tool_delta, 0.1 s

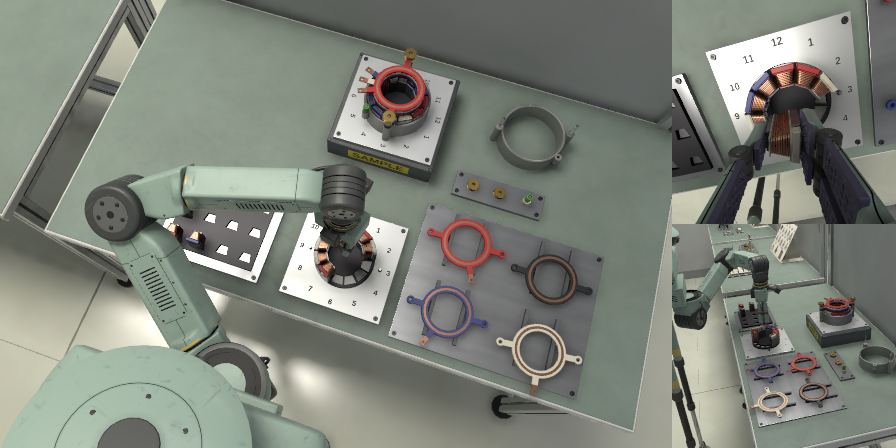R 7 1054 320, -1 100 1, 84 1 -55, 29. Base. Camera 1193, 0 95 31, 100 0 0

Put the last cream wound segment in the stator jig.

R507553504499499477491
